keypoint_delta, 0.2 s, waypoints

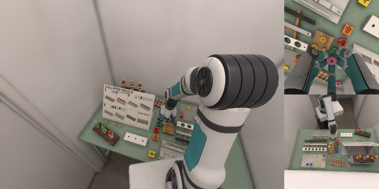R 168 703 438, 1 100 1, -69 0 72, 20, tips 0 -18 146, 18 -6 146, 11 14 146, -10 14 146, -17 -5 147. Base. Camera 878, 0 72 70, 100 0 0

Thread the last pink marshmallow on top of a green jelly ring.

R451489479487499510509499489t500511495i485504492m491487492r509487492l515504492 B500500500
